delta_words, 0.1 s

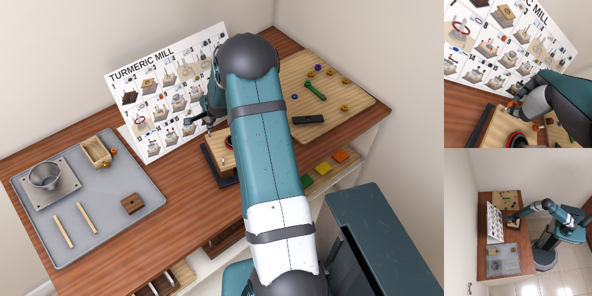R -48 906 806, 0 100 1, -21 -1 98, 3, tips 15 34 124, 16 59 125, 7 45 62. Base. Camera 1029, -1 78 62, 100 1 0

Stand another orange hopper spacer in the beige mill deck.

R down 2 tipaway 0 close 3t501509497i501492497m500500500 B500500500
